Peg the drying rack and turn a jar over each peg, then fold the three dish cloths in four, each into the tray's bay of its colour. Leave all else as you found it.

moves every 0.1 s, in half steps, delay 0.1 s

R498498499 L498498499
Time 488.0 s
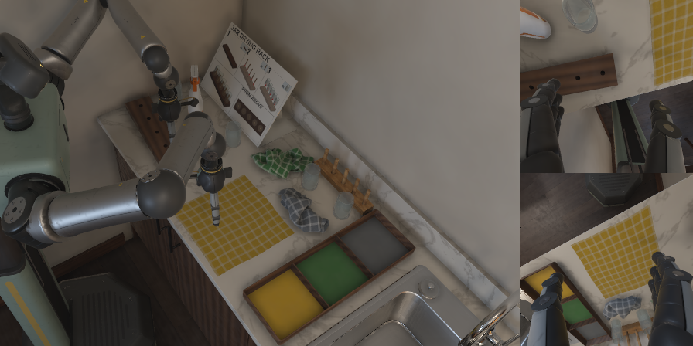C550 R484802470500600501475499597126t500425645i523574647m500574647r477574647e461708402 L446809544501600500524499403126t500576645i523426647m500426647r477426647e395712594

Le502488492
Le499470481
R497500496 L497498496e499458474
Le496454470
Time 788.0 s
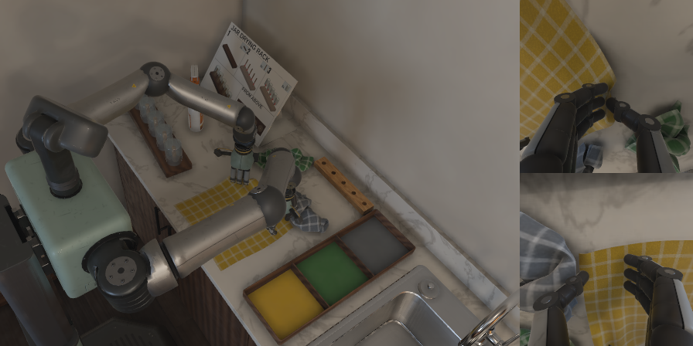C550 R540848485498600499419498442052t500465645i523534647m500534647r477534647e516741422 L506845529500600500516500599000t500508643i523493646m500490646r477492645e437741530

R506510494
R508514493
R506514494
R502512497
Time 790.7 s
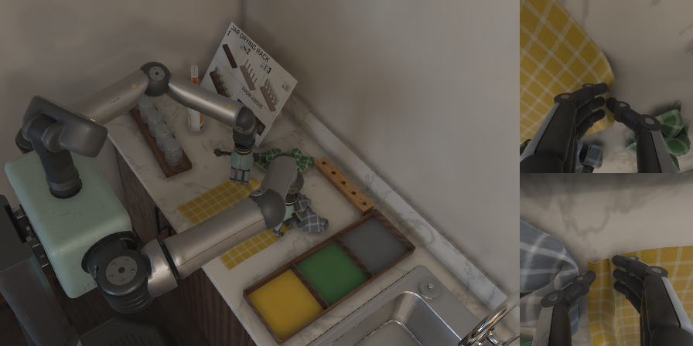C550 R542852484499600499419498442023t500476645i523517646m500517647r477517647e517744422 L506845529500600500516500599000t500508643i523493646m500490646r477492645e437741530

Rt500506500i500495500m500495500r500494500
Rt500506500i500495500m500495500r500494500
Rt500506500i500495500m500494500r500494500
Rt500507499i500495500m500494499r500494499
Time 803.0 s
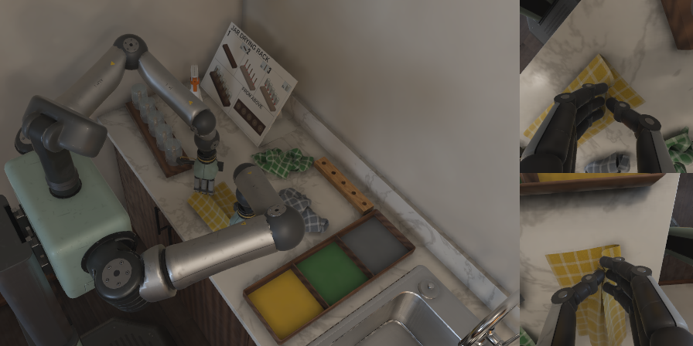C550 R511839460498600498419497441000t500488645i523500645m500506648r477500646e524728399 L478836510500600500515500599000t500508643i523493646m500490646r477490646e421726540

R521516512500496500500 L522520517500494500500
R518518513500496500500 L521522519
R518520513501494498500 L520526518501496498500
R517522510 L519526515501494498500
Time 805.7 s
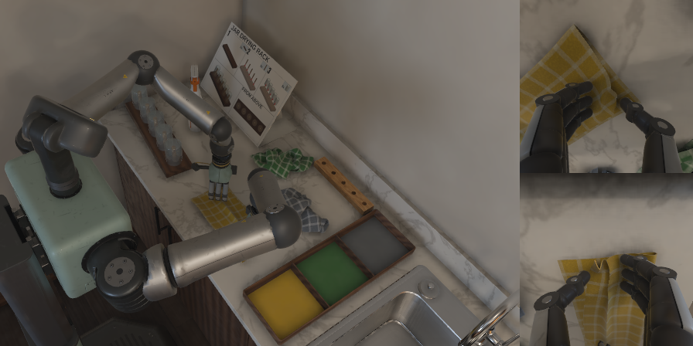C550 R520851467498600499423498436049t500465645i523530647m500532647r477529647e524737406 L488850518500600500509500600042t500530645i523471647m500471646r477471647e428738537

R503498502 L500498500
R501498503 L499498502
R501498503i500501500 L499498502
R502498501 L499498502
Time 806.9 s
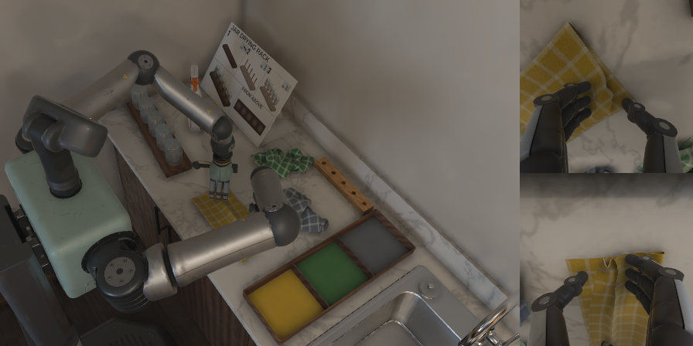C550 R523851469498600499423498436055t500463645i523535647m500535647r477535647e524737407 L489850520500600500509500600045t500532645i523470647m500470646r477470647e428738537

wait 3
L499498497
hold
L499498497
hold
hold
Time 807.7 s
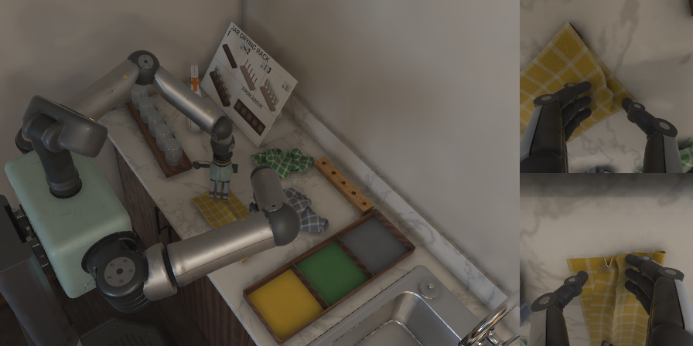C550 R523851469498600499423498436055t500463645i523535647m500535647r477535647e523737407 L489850520500600500509500600045t500532645i523470647m500470646r477470647e428738537

R497496498t500502500i500498500m500498500r500498500 L498492499e502492497
R497494498t500505500i500495500m500495500r500494500 L497486496
R495490497t500509500i500491500m500491500r500491500 L497480494
R494490499t500511500i500490500m500489500r500493500 L495478493
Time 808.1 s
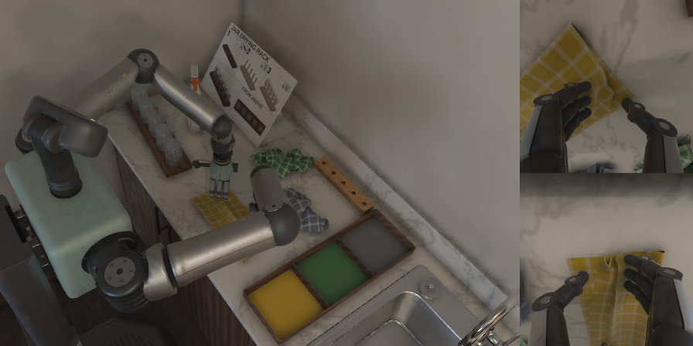C550 R523850469498600499423498436050t500465645i523533647m500533647r477533647e523737407 L489848519500600500509500600045t500532645i523470647m500470646r477470647e428736537

R492490498t500506499i500497499m500497499r500497499 L497476494
R490492497t500501500i500499500m500499500r500498500 L497476494
R489494496t500501500i500498500m500498500r500496500e496492507 L495474493
R489496496t500503500i500498500m500498500r500498500e496494507 L495474493
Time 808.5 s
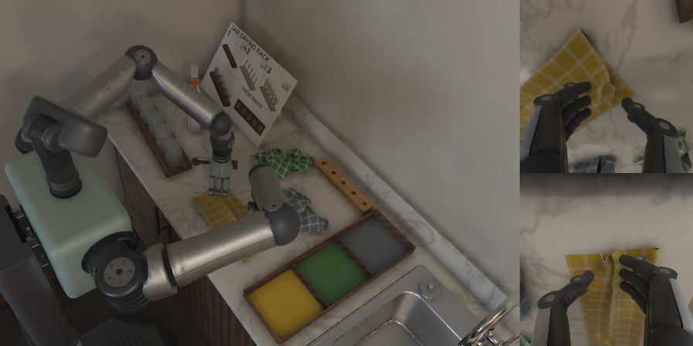C550 R521848469498600499423498436037t500472645i523527646m500527646r477527647e523736407 L489843518500600500509500600045t500532645i523470647m500470646r477470647e427733537

R488498498t500512497i500494499m500494499r500495499 L497478494
R490498497t500502500i500498500m500498500r500498500 L497484494
R495498497t500504499i500497499m500497499r500496499 L498486495
R497500498t500497502i500500501m500501501r500500501 L497490496
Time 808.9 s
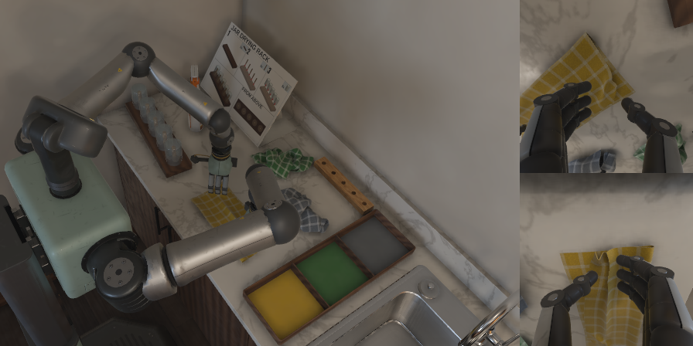C550 R519848468498600499423498436027t500478644i523523646m500523646r477523646e523735407 L488839517500600500509500600045t500532645i523470647m500470646r477470647e426731537

Rt500497501r500501500 L499494497
Ri500501501 L498496499
hold
R497498498
hold
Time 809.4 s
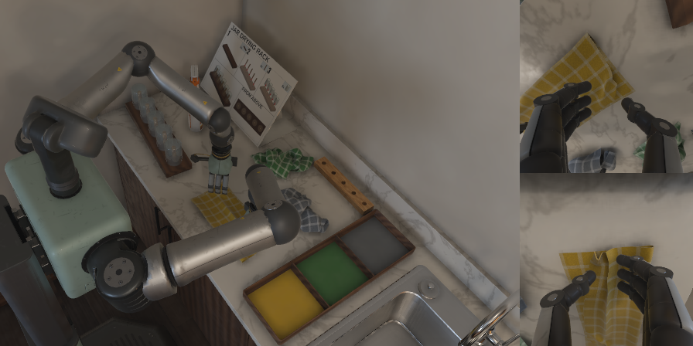C550 R519848468498600499423498436031t500475645i523523647m500524647r477524646e523735407 L488838517500600500509500600045t500532645i523470647m500470646r477470647e426730537

R498502499
R498506499
R498510499
R498512499
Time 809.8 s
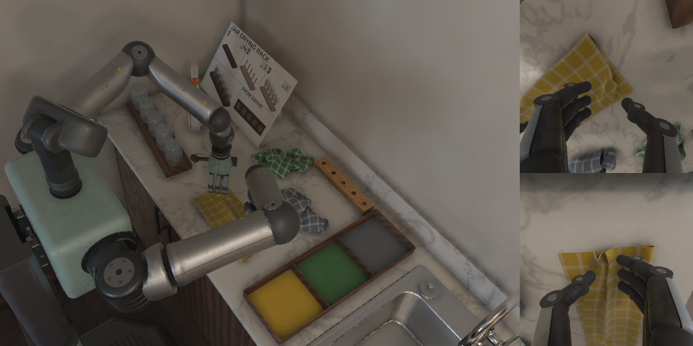C550 R519849468498600499423498436031t500475645i523523647m500524647r477524646e523736407 L488838517500600500509500600045t500532645i523470647m500470646r477470647e426730537

R498510499
R498508499
R498506499
R497504496
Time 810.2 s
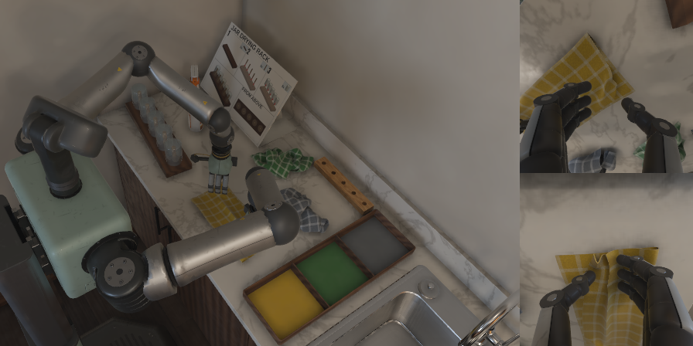C550 R519852469498600499423498436032t500475645i523523647m500524647r477524646e523737408 L488838517500600500509500600045t500532645i523470647m500470646r477470647e426730537

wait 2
R498502499
hold
Rt500498501i500503500m500502500r500502500
R500502500t500493501i500507500m500505500r500505500
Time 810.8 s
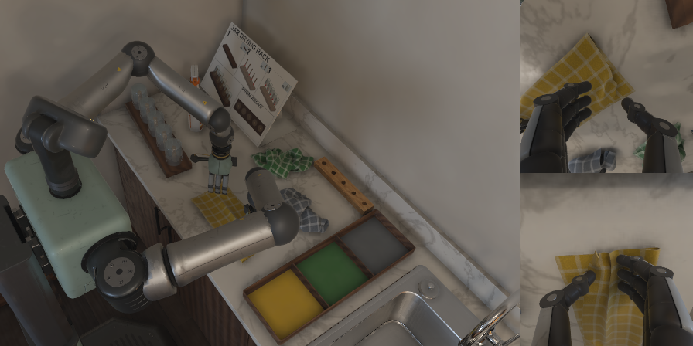C550 R519852469498600499423498436031t500475645i523523647m500524647r477524646e523738408 L488838517500600500509500600045t500532645i523470647m500470646r477470647e426730537

R502502501t500488501i500512500m500509500r500509501
R502502501t500483500i500516500m500511500r500511500
R503502502t500478500i500519499m500512500r500512500
R505502503t500476499i500520499m500512500r500512500
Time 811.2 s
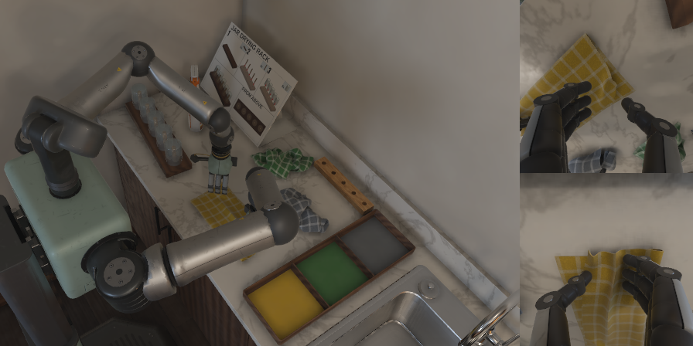C550 R519852469498600499423498436048t500467645i523535646m500533647r477533647e523738408 L488838517500600500509500600045t500532645i523470647m500470646r477470647e426730537

R505502503t500475498i500520498m500511500r500511500
R503502502t500480498i500507500
R503500502t500485498i500498501m500507500r500505500
R503500502t500494499i500493502r500504500
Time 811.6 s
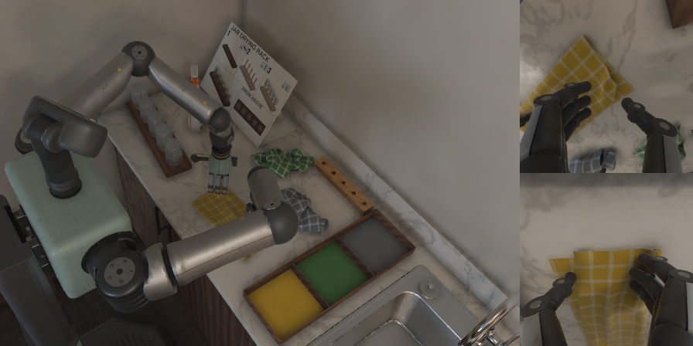C550 R521852470498600499423498436085t500441643i523552646m500544647r477544647e523738409 L488838517500600500509500600045t500532645i523470647m500470646r477470647e426730537

R503500502t500508501i500494501m500505499
R502500501t500512502r500502500
R503500502t500512502i500496500
R503500502t500506501i500498500m500499500r500499500
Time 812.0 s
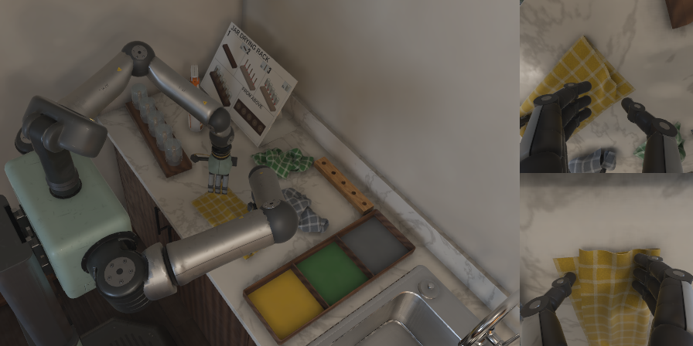C550 R522852471498600499423498436084t500446644i523548647m500548646r477547647e523738409 L488838517500600500509500600045t500532645i523470647m500470646r477470647e426730537

R503500504t500510501i500496500m500494501r500495500
R503500504t500516500i500493500m500490501r500492500
R503500502t500517499i500492500m500490500r500491500
Rt500513499i500493500
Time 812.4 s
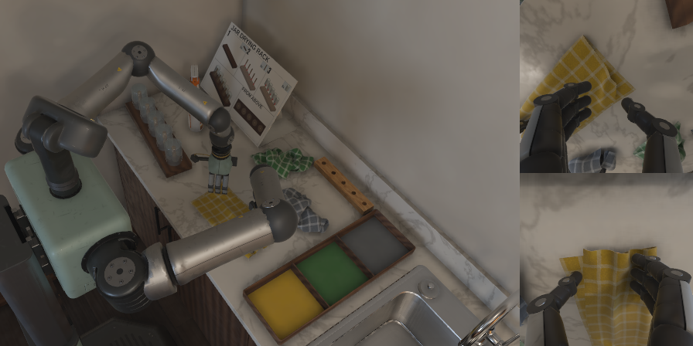C550 R523852472498600499423498436064t500459645i523542646m500541647r477541647e522738410 L488838517500600500509500600045t500532645i523470647m500470646r477470647e426730537

Rt500508499i500493500m500493499r500493499
Ri500493500m500493500r500493500
Ri500494500
Rt500501500i500495500m500496500r500496500
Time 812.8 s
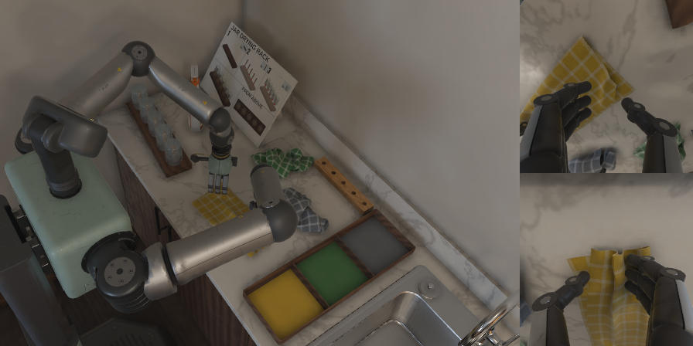C550 R523852472498600499423498436050t500466644i523536646m500534646r477534646e522738410 L488838517500600500509500600045t500532645i523470647m500470646r477470647e426730537

Rm500497500r500497500
hold
Rt500500501
Ri500498500
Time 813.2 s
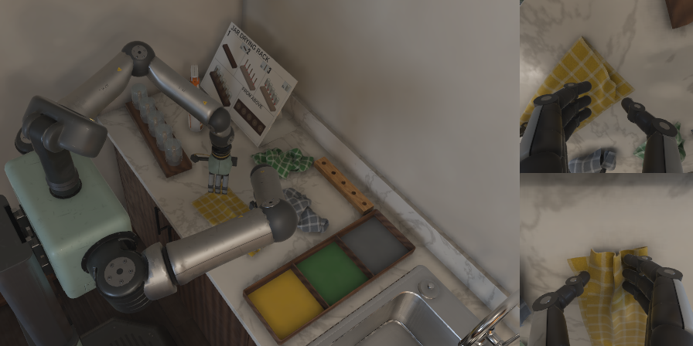C550 R523852472498600499423498436047t500466645i523533646m500531646r477531647e522738410 L488838517500600500509500600045t500532645i523470647m500470646r477470647e426730537

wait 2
R498494499t500499500i500499500
R497484498t500498500i500501500m500502500r500502500
R496470495t500497500i500503500m500504500r500504500
R494458494t500497500r500505500
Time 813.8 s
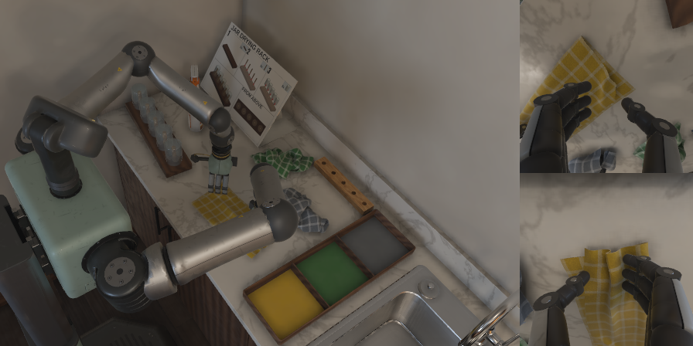C550 R523849472498600499423498436049t500465645i523533646m500532646r477532647e522736409 L488838517500600500509500600045t500532645i523470647m500470646r477470647e426730537

R493454492m500503500
R490454490r500502500
R490460490
R490466490
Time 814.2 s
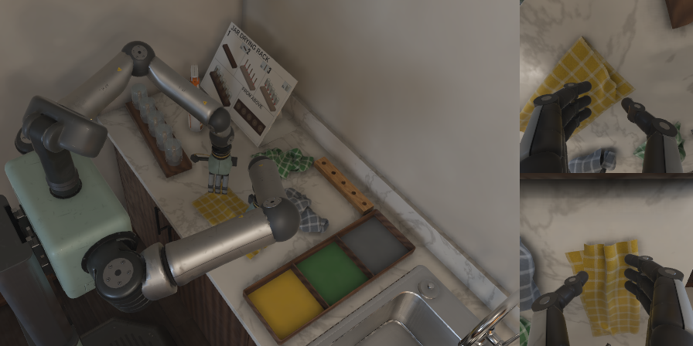C550 R521840470498600499423498436054t500463645i523535646m500535646r477535647e523732406 L488838517500600500509500600045t500532645i523470647m500470646r477470647e426730537

R492476491
R493480492498500499500
R494488494
hold
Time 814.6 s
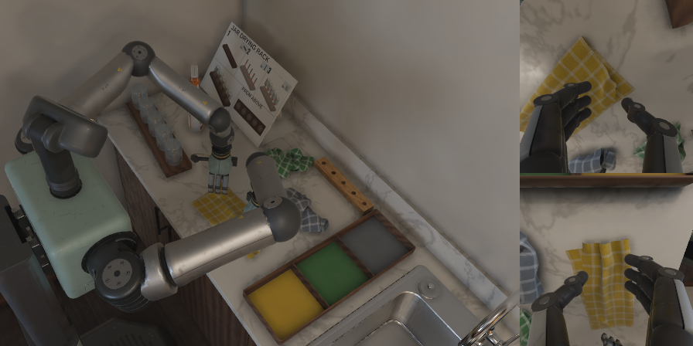C550 R520836469498600499423498436054t500463645i523535646m500535646r477535646e523728404 L488838517500600500509500600045t500532645i523470647m500470646r477470647e426730537

hold
R496500500500504500500t500499500i500501500m500501500 L501498498500508500500
R491500500500510500500 L505498498500516500500t500504500i500496500m500496500r500496500
R486500497501516498500e499498502 L511498497501524498500t500506500i500494500m500494500r500494500
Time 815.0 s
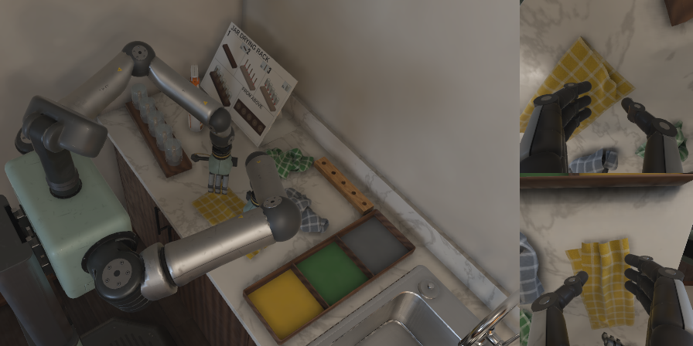C550 R519836469498600498422498438054t500463645i523535646m500535646r477535646e523728404 L489838517500600500513500599045t500532645i523470647m500470646r477470647e426730537

R483500497501520498500 L513498498501530498500
R480500498500522500500 L514498499500534500500
R480500498500522500500 L514498499500534500500
R481500496500524500500 L515498497498534499500e517492482
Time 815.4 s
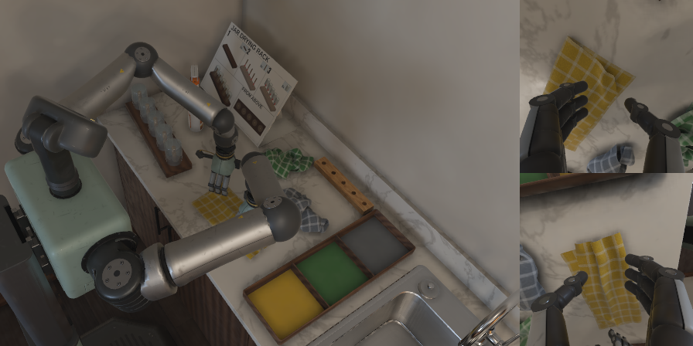C550 R516836469499600499413498451055t500463645i523536646m500535646r477535646e523728404 L492838517500600500535500594055t500537645i523464647m500464646r477465647e429729535

R481500496501524498500 L514498496498534499500e517494482
R480500498501522498500 L513496498500534500500e516506488
R480500498500522500500 L513496498500534500500e513514493
R482500499500524500500 L514498499500534500500e516510488
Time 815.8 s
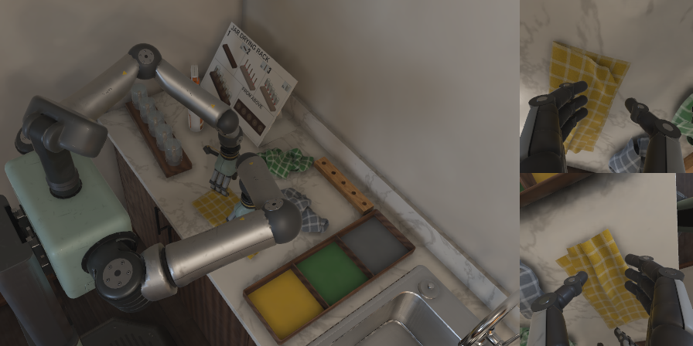C550 R512836468499600499406499467055t500463645i523536646m500535646r477535646e523730404 L496837516500600500559500581056t500538645i523464647m500464646r477464647e431728532

R482500499500524500500 L514500499500534500500
R480500498500522500500 L514498499501534498500
R481502496501522498500 L514496496500534500500e513506489
R480500498501522498500 L514496496500532500500e515514490
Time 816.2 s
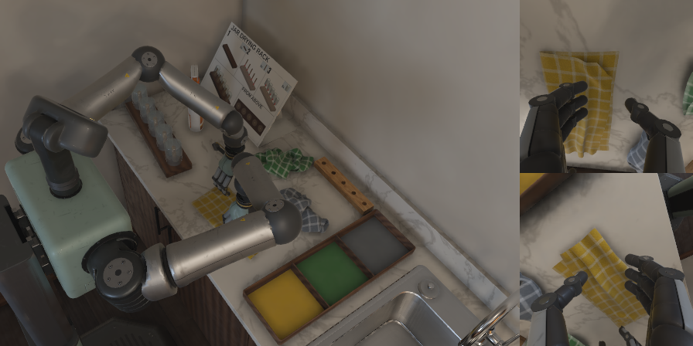C550 R509837468499600499401499484055t500463645i523536646m500535646r477535647e523731404 L499837516500600500578500563056t500538645i523464647m500464646r477464647e434728530

R482500499500522500500 L513498498500532500500e513510489
R480500498500524500500 L514498499500534500500e516504484
R480500498500524500500 L514498499500534500500e514508487
R482500499501522498500 L514498496500534500500e512514491
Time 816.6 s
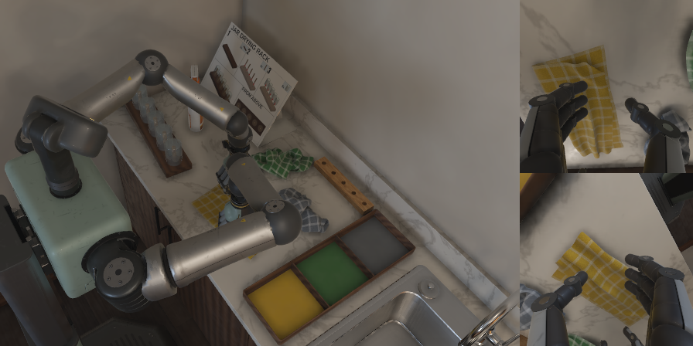C550 R504837468500600500400500504055t500463645i523536646m500535646r477535646e523733405 L503837516500600500592500538056t500538645i523464647m500464646r477464647e437730527

R482502499501522498500 L513500493498534499500
R480500503500522500500 L510500490498534499500
R481500505502522501500 L510500487499534502500
R484502507503524499500 L509500484497534501500e517508482
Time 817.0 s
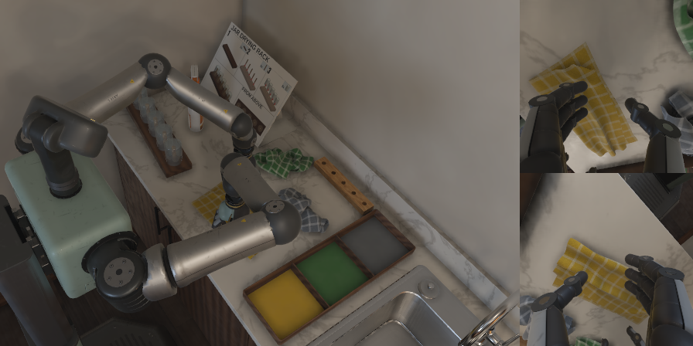C550 R501837469500600500402500521055t500463645i523536646m500535646r477535646e523734406 L506838514499600499599501513056t500538645i523464647m500464646r477464647e440730524

R484502507504524497500 L509502484497534501500e513518489
R483502509503522499500 L506502485497532501500
R483502509503522499500 L506502485497532501500
R483502509503522499500 L508500486497534501500
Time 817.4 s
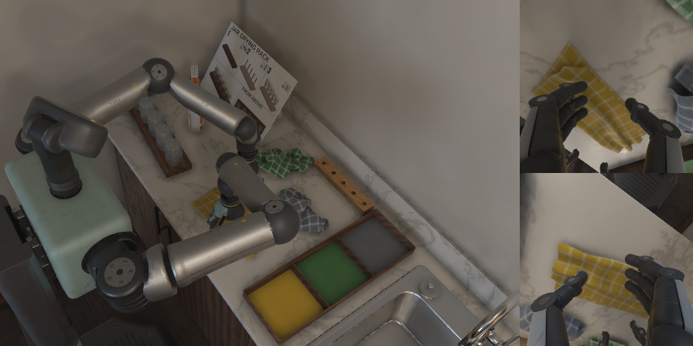C550 R498838471501600502408500538055t500463645i523536646m500535646r477535646e523736408 L508838511498600497599502487056t500538645i523464647m500464646r477464647e442732522

R483502509503522499500 L509500484499534502500e519512479
R483502509503522499500 L509502484499534502500e518516480
R483502509504522497500 L509504484497534501500e516510479
R483502509504522497500 L509502484497534501500e518510476
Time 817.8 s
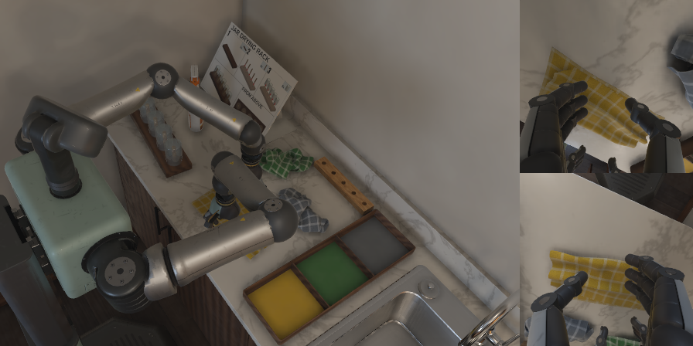C550 R495839473502600504414500552055t500463645i523536646m500535646r477535646e522738410 L511839508496600497594502465056t500538645i523464647m500464646r477464647e444733519

R482502508503522499500 L509500484497532501500e517514478
R481502510504524500500 L507502483497534501500e516516479
R482502511503522499500 L506502485497534501500e515510477
R485504510503522499500 L509500484497532501500e519510470
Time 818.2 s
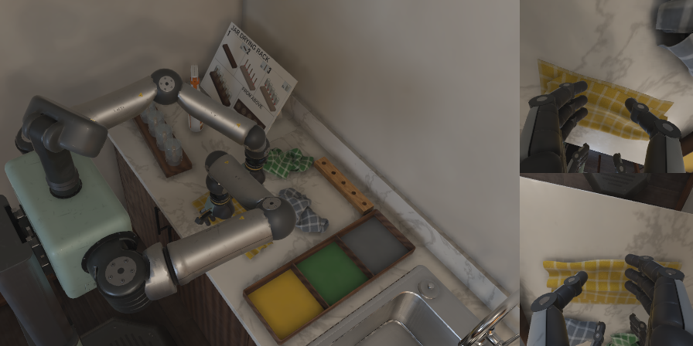C550 R492840475504600506425499566055t500463645i523536646m500535646r477535646e521739412 L513840505494600496581502442056t500538645i523464647m500464646r477464647e447735515

R487506511503522499500 L507502483499532502500e517514473
R492510514503518499500 L503506483499528502500e514516480
R496514516503514499500 L497512480497524501500e512518484
R500514516501508498500 L493516480498514499500
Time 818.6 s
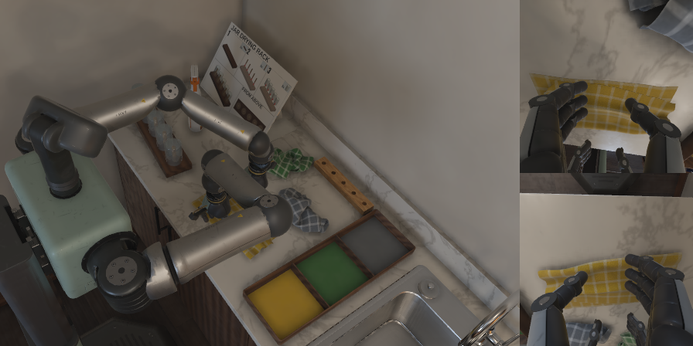C550 R490842478505600507435498576055t500463645i523536646m500535646r477535646e520742416 L514841502492600496566502425056t500538645i523464647m500464646r477464647e450736510

R504512514 L489518482500506500500
R503508506500500500500 L490510490
hold
hold
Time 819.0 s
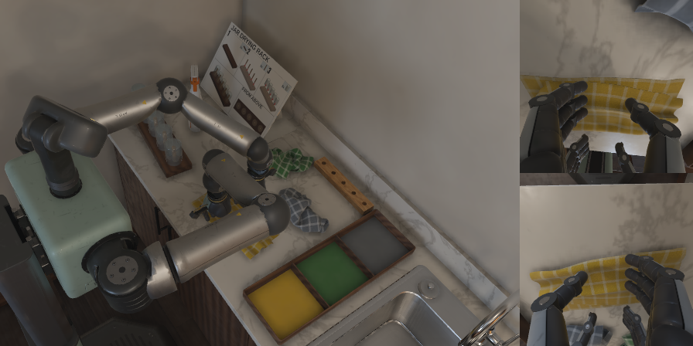C550 R491844481506600507437498578055t500463645i523536646m500535646r477535646e519744418 L513844499492600496562502422056t500538645i523464647m500464646r477464647e451738510

hold
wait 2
R497498501
L496500500
hold
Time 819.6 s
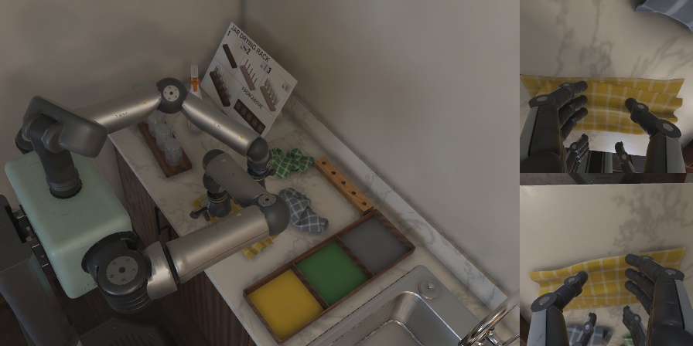C550 R490844481506600507437498578055t500463645i523536646m500535646r477535646e519744418 L513844499492600496562502422056t500538645i523464647m500464646r477464647e451738510

hold
hold
R501504498500498500500 L496502500500496500500
R502510497500496500500 L496508500501494498500
R503516495499492502500 L496516500501492498500
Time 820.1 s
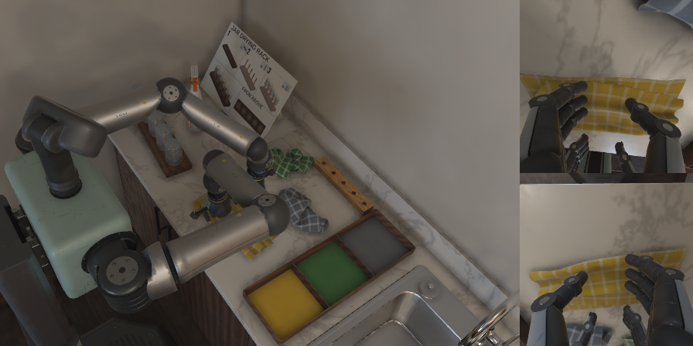C550 R491846481505600507436498577055t500463645i523536646m500535646r477535646e519745418 L513845499492600496564502423056t500538645i523464647m500464646r477464647e451739511

R505520496499490502500 L495520497501490498500
R505520496499492502500 L495518497501492498500
R502518497 L496516500501496498500
R499516497500498500500 L496514500
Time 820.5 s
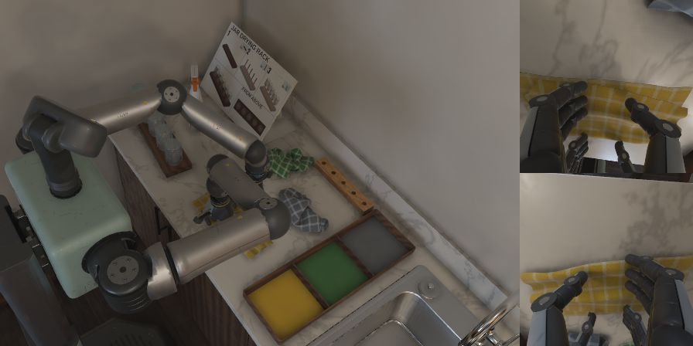C550 R492850480504600506432498573055t500463645i523536646m500535646r477535646e520747417 L513849499493600496568502427056t500538645i523464647m500464646r477464647e450741511

R498512499500498500500 L497510498
R498508499 L498506499
R498506499 L498504499
hold
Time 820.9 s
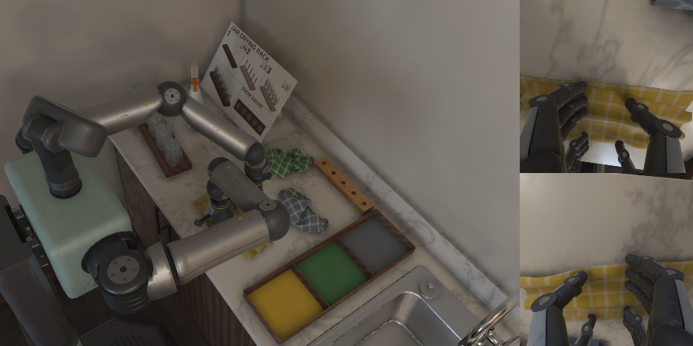C550 R492852480504600506431498573055t500463645i523536646m500535646r477535646e520748417 L512851499494600496568502427056t500537645i523464647m500464646r477464647e451743512

Lt500501500
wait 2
Rt500503500i500497500m500497500r500497500 Lt500497500i500504500m500503500r500504500
Rt500507500i500493500m500493500r500493500 Lt500493500i500507500m500507500r500507500
Rt500510500i500490500m500490500r500490500 Lt500490500i500510500m500510500r500510500
Rt500512500i500488500m500488500r500488500 Lt500488500i500512500m500512500r500511500
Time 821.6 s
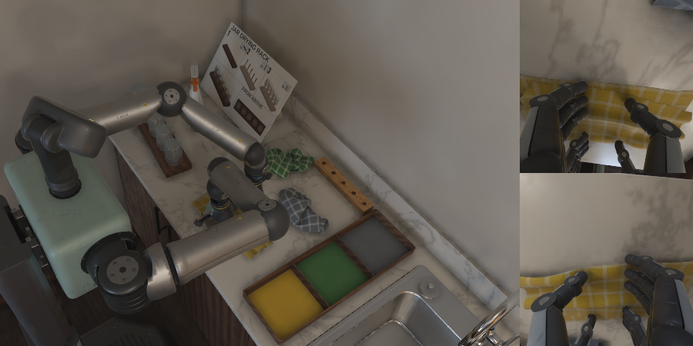C550 R492852480504600506431498573052t500464645i523534646m500533646r477533647e520749417 L512851499494600496568501427052t500536645i523466647m500466646r477467647e451743512

Rt500511500i500490500m500495500r500495500 L496504500t500498500i500501500m500501500r500501500
Rt500505500i500495500m500495500r500495500 Lt500495499i500503500m500502500r500502500
Rt500505500i500496500m500497500r500497500 Lt500491498i500505499m500503499r500504499
Rt500502500i500499500m500499500r500498500 Lm500505499
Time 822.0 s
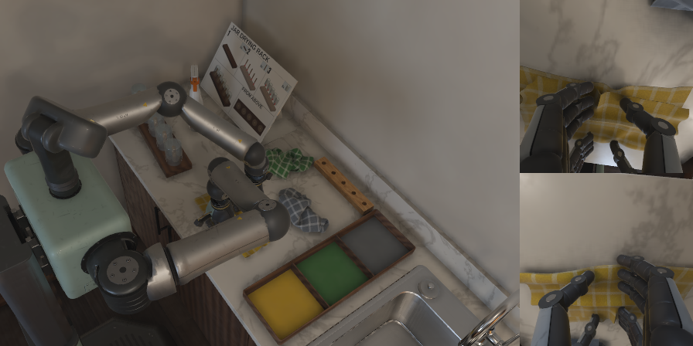C550 R492852480504600506431498573033t500474645i523523646m500524646r477524647e520749417 L513851499494600496569501427039t500529645i523473647m500473647r477474647e451743512

Rt500505499i500497500m500498500r500497500
Rt500508498i500496499m500496499r500496499 Lt500495499i500504500m500503500r500503500
Lm500503500r500503500
Ri500496499r500497499 Lt500496500i500504500r500503500
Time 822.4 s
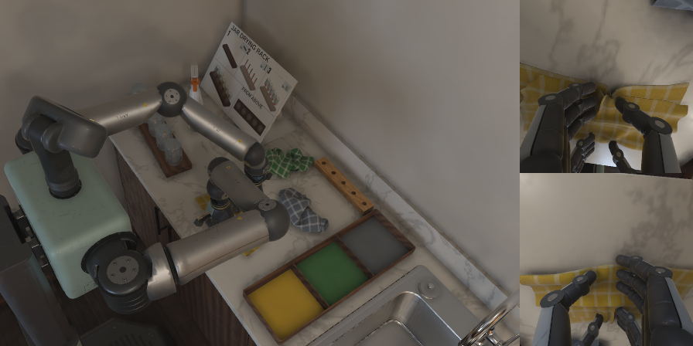C550 R492852480504600506431498573024t500479644i523521646m500520646r477520646e520749417 L512851499494600497569502427026t500521643i523477646m500478646r477479646e451743511

R499502497i500497500m500498500r500498500 Lm500503500r500503500
Lt500497500i500504500r500503500
R499502497t500500501 Lt500497500m500502500r500503500
Rt500499501 Lt500499500
Rt500498501
Ri500499501m500500501 Lt500501501
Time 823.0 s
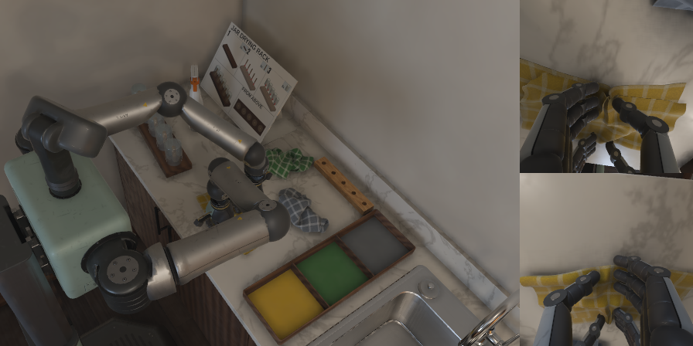C550 R492852480503600507431497573019t500482643i523519646m500518646r477517646e520749417 L512851499494600497569502427018t500518643i523481646m500482646r477483646e451743511

Rt500498501r500501501 Lt500502501
R499504497 Lr500499500
R499504497t500498501 Lt500502501i500500501m500499501
Lt500502501
Rr500499500
hold
Lt500499500i500501500m500502500r500502500
R499502497 Lt500495498i500503499m500504499r500503499
R499500497 Lr500504499
R499496497 Li500503499m500503499
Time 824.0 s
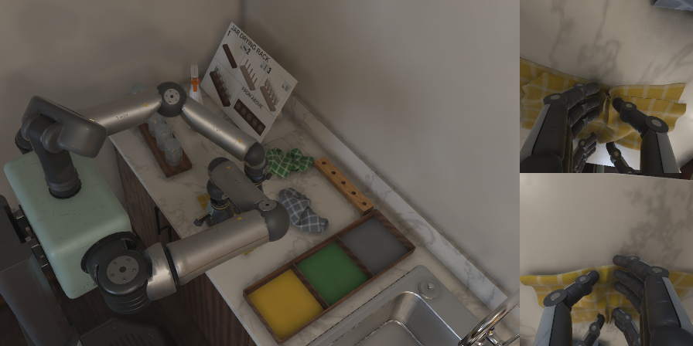C550 R492852480503600506431498573020t500481644i523518646m500518647r477517647e520749417 L512851499494600497569502427017t500517643i523482646m500483646r477484646e451743511

R499494497 Lt500497500r500502500
R499492497 Lt500498500i500502500
R498492499e499490502 Lt500498500r500501500
R498492499t500498501i500502500m500502500r500503500 Lt500498500i500502500m500502500r500502500
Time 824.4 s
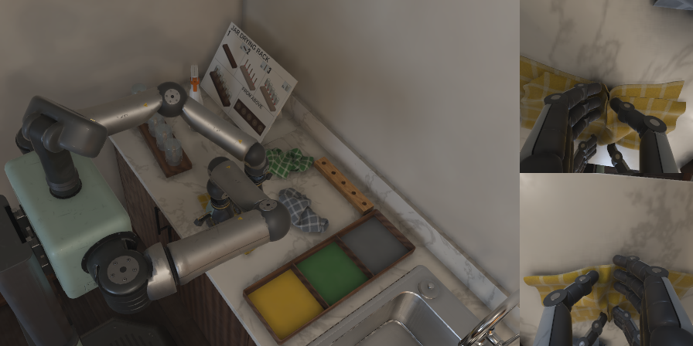C550 R492851480503600506431498573021t500480644i523518647m500518647r477517647e520748417 L512851499494600497569502427012t500514643i523484645m500485646r477486645e451743511

R498492499i500503500m500503500r500504500
R498492499t500498500 Lt500498500i500502500
R498494499 Lm500502500r500502500
R498496499 Lt500498500i500502501
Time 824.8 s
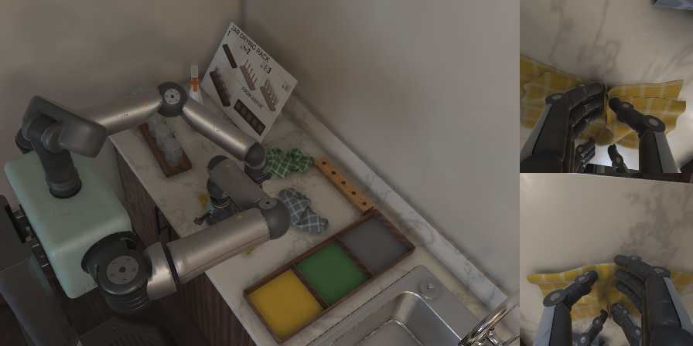C550 R492850480504600506431498572025t500478645i523521647m500521647r477521647e520746417 L512852499494600497569502427009t500513643i523485645m500486646r477487645e451743511

R498496499
Lt500498500i500502500m500502500r500502500
Li500503500r500502500
Lt500497500m500502500r500502500
Lt500497499i500503500r500502500
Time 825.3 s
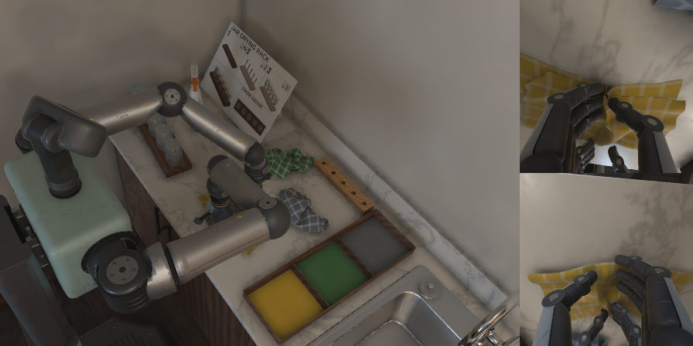C550 R492849480504600506431498573026t500478645i523521647m500521647r477521647e520746417 L512851499494600497569502427006t500511643i523487645m500488646r477489646e451743511

Lm500502500
Lt500497499i500503500r500502500
Lm500503499
Rt500497500i500503500m500503500r500503500 L498502499499500502500t500497499r500502499
Rt500493500i500507500m500507500r500506500 L498502499497502505500
Rt500490500i500510500m500510500r500510500 L498500499493504508500t500497499
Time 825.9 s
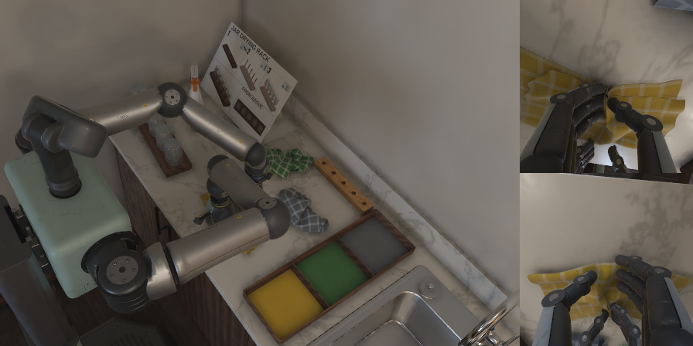C550 R492849480504600506431498573028t500477645i523522647m500522647r477522647e520746417 L512851499493600496569502427004t500510643i523489646m500489646r477491645e451743511

Rt500488500i500511500m500511500r500511500 L498498499490504510500r500501500
Rt500487500i500512500m500512500r500512500e497488505 L498496499491504508500
Rt500490500i500509500m500509500r500509500e488460514 Lt500497499e506520485
R497500498e477434524 L497500498499502502500i500502500r500501500
